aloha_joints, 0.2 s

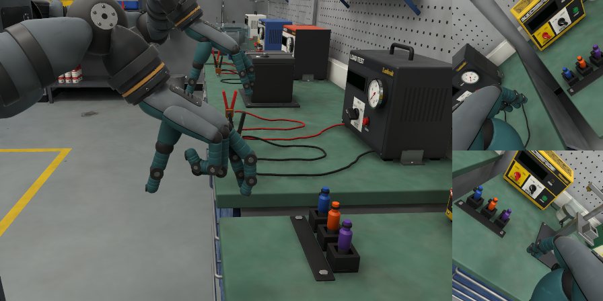R joints 30 73 -15 120 -116 80 -146, 432 -305 199, 0 0 -100, 100 0 0, 96, tips 15 -12 123, 24 105 124, 6 106 125, -10 39 71, -22 39 63. L joints 82 21 -65 106 51 -105 70, 474 17 249, 0 0 -100, -100 0 0, 96, tips 15 12 123, 21 -106 124, 4 -106 125, -13 -107 122, -28 -104 102. Torso joints 780. Camera 434 -775 426, 6 93 -36, 100 -6 1
[1.433, 0.361, -1.127, 1.847, 0.881, -1.830, 1.224, 1.00, 0.015, 0.012, 0.123, 0.021, -0.106, 0.124, 0.004, -0.106, 0.125, -0.013, -0.107, 0.122, -0.028, -0.104, 0.102, 0.515, 1.275, -0.259, 2.098, -2.028, 1.395, -2.555, 1.00, 0.015, -0.012, 0.123, 0.024, 0.105, 0.124, 0.006, 0.106, 0.125, -0.010, 0.039, 0.071, -0.022, 0.039, 0.063, 0.780]

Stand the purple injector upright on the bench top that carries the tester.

[1.431, 0.368, -1.125, 1.852, 0.883, -1.830, 1.222, 1.00, 0.015, 0.012, 0.123, 0.021, -0.106, 0.124, 0.004, -0.106, 0.125, -0.013, -0.107, 0.122, -0.028, -0.104, 0.102, 0.529, 1.261, -0.270, 2.089, -2.037, 1.401, -2.560, 1.00, 0.015, -0.009, 0.124, 0.024, 0.100, 0.125, 0.006, 0.103, 0.125, -0.010, 0.040, 0.066, -0.021, 0.039, 0.059, 0.780]
